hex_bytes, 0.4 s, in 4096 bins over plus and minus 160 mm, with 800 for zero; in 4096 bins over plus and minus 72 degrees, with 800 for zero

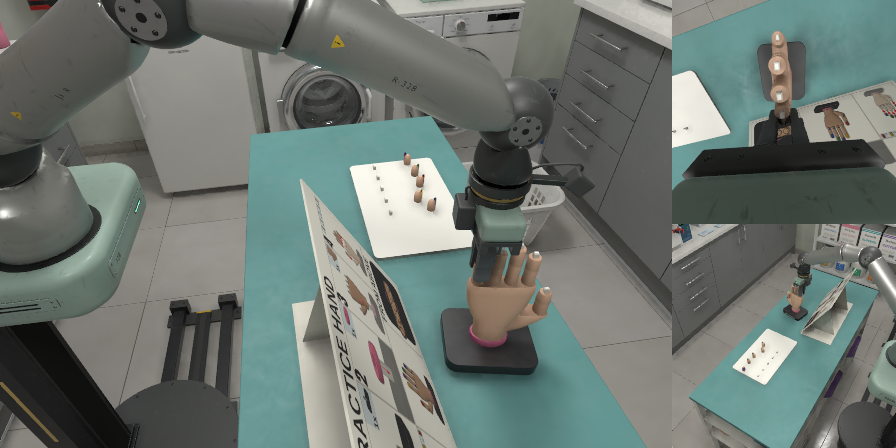R 175 445 436, 0 100 0, -6 0 -100, 16. Base. Camera 623, -3 64 77, 100 5 0

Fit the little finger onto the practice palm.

7FD80181E800800800AC3800800800
